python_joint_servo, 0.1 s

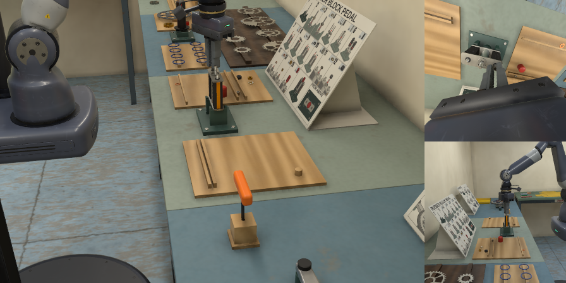R joints -6 29 92 0 59 156, 481 47 1005, 0 0 -100, -51 86 0, 9. Torso joints 540. Base. Camera 295 -1205 1456, 13 87 -47, 99 -15 -2
arm.servo_j([-0.110, 0.506, 1.606, 0.001, 1.026, 2.715])
arm.gripper.move(0.009)
torso.move(0.540)
base.move(0.000, 0.000, 0.000)

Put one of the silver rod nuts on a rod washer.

arm.servo_j([-0.112, 0.507, 1.612, -0.001, 1.019, 2.721])
arm.gripper.move(0.007)
